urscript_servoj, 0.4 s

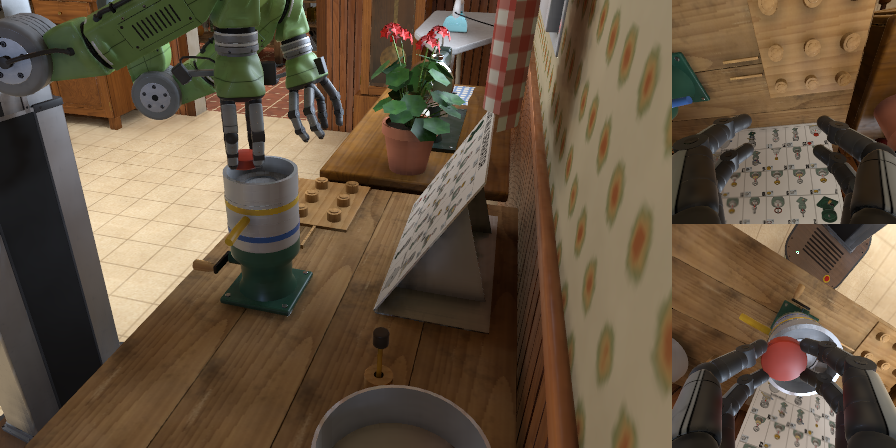R joints -29 -5 76 46 109 160 10, 469 17 268, -1 -1 -100, -63 78 -1, 33, tips 18 -24 146, 18 25 146, -18 25 146, -18 -25 146. L joints 28 7 -10 133 70 -148 -53, 438 342 205, 34 0 -94, 0 100 0, 69, tips 19 43 146, 18 -43 146, -18 -43 146, -18 42 146. Torso joints 770. Base. Camera 924 -623 574, -37 79 -48, 90 43 1
servoj([-0.5084, -0.0936, 1.3209, 0.8037, 1.9069, 2.7860, 0.1729]) # right
rq_move(188) # right
set_thumb([0.018, -0.024, 0.146]) # right
set_index([0.018, 0.025, 0.146]) # right
set_middle([-0.018, 0.025, 0.146]) # right
set_ring([-0.018, -0.025, 0.146]) # right
servoj([0.4869, 0.1299, -0.1662, 2.3165, 1.2208, -2.5808, -0.9212]) # left
rq_move(115) # left
set_thumb([0.019, 0.043, 0.146]) # left
set_index([0.018, -0.043, 0.146]) # left
set_middle([-0.018, -0.043, 0.146]) # left
set_ring([-0.018, 0.042, 0.146]) # left
set_torso([0.770])
set_base([0.000, 0.000, 0.0000])

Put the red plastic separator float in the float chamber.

servoj([-0.5717, 0.0325, 1.1427, 0.8494, 1.9575, 2.7379, 0.2823]) # right
rq_move(219) # right
set_thumb([0.018, -0.019, 0.145]) # right
set_index([0.018, 0.018, 0.144]) # right
set_middle([-0.018, 0.017, 0.144]) # right
set_ring([-0.018, -0.017, 0.144]) # right
servoj([0.4869, 0.1284, -0.1657, 2.3182, 1.2230, -2.5818, -0.9196]) # left
rq_move(113) # left
set_ring([-0.018, 0.043, 0.146]) # left
set_base([0.000, 0.000, 0.0001])
